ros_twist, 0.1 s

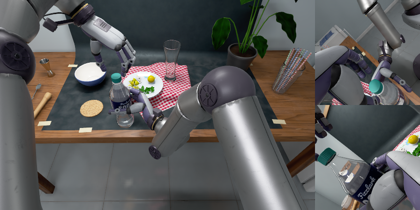R 535 194 139, 4 100 0, 100 -4 0, 95, tips 17 -3 137, 28 106 138, 6 109 138, -17 110 134. L 539 182 276, 0 0 -100, 18 98 0, 52, tips 16 -17 137, 26 -85 138, 6 -86 138, -15 -86 134. Camera 74 13 635, 67 5 -74, 7 -100 -1

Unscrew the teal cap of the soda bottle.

right_twist: {linear: {x: 0.000, y: 0.000, z: 0.000}, angular: {x: 0.00, y: 0.00, z: 0.00}}
right_gripper: {position: 0.088}
right_thumb: {thumb_x: 0.000, thumb_y: 0.000, thumb_z: 0.000}
right_index: {index_x: 0.000, index_y: 0.000, index_z: 0.000}
right_middle: {middle_x: 0.000, middle_y: -0.011, middle_z: 0.000}
right_ring: {ring_x: 0.001, ring_y: -0.019, ring_z: 0.000}
left_twist: {linear: {x: 0.000, y: 0.000, z: 0.000}, angular: {x: 0.00, y: 0.00, z: 0.00}}
left_gripper: {position: 0.051}
left_thumb: {thumb_x: 0.000, thumb_y: 0.000, thumb_z: 0.000}
left_index: {index_x: 0.000, index_y: 0.000, index_z: 0.000}
left_middle: {middle_x: 0.000, middle_y: 0.000, middle_z: 0.000}
left_ring: {ring_x: 0.000, ring_y: 0.000, ring_z: 0.000}
